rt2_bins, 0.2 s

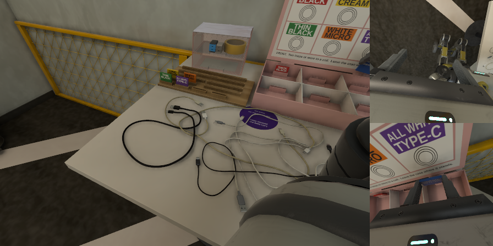R 140 -905 120, 37 -61 -70, -90 -41 -12, 49. L 233 330 412, 0 0 -100, 0 -100 0, 110. Base. Head -40 42. Camera 104 -54 365, 57 -48 -67, -64 -77 0

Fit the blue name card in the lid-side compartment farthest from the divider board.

0 120 117 113 128 127 128 165 128 128 128 128 128 128 0 128 128 128 128 128
